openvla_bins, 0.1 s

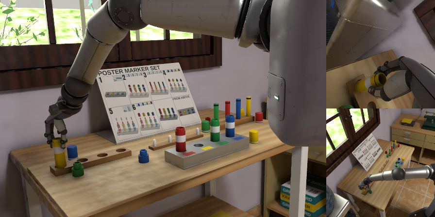R -296 100 889, 4 98 21, -83 -9 55, 23, tips 12 20 104, 20 56 106, 5 56 105, -8 34 51. Base. Camera 365, -4 -98 -21

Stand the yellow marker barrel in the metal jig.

128 122 127 128 128 128 25 128 128 128 128 128 128 128 128 128 128 128 128 128 128 128
